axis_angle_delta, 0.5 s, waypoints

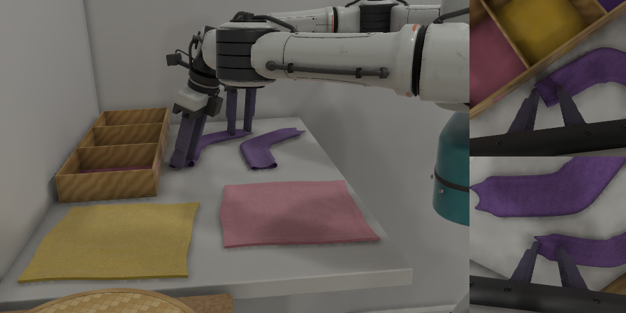R 658 -209 16, 16 -8 -98, 46 89 0, 38. L 651 37 17, 34 5 -94, 14 -99 0, 38. Base. Camera 19 826 373, 51 -79 -34, -85 -52 -5

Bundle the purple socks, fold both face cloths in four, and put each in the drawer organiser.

right position: 0.4 1.0 -0.4; rotation: -0.50 0.85 -0.13 0.4; gripper: 0.7
left position: 0.5 -1.1 -0.4; rotation: 0.17 0.98 -0.10 0.2; gripper: 2.8
base: 0.0 0.0 0.0
